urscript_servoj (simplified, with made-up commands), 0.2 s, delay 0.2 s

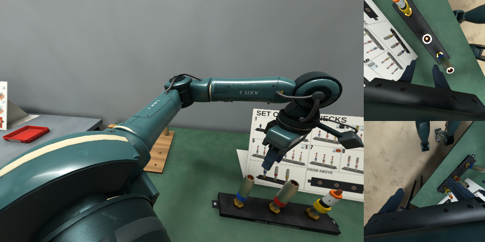R joints 114 48 -67 118 -53 115 -98, 300 -185 341, 0 0 -100, 0 100 0, 110. L joints 99 29 -83 99 -81 99 -28, 440 87 200, 1 0 -100, -98 18 -1, 43. Torso joints 376. Base. Head 50 32. Camera 87 69 486, 55 65 -53, 77 -64 0
right: servoj([1.9946, 0.8353, -1.1721, 2.0623, -0.9259, 2.0140, -1.7039])
right: rq_move(0)
left: servoj([1.7218, 0.5042, -1.4540, 1.7362, -1.4166, 1.7333, -0.4955])
left: rq_move(156)
set_torso([0.376])
set_base([0.000, 0.000, 0.0000])
set_head([0.8712, 0.5575])

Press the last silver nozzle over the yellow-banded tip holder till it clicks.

right: servoj([1.9940, 0.8352, -1.1726, 2.0634, -0.9266, 2.0135, -1.7035])
left: servoj([1.7017, 0.8013, -1.4633, 1.8444, -1.4350, 1.7398, -0.6890])
set_base([0.000, 0.000, -0.0004])
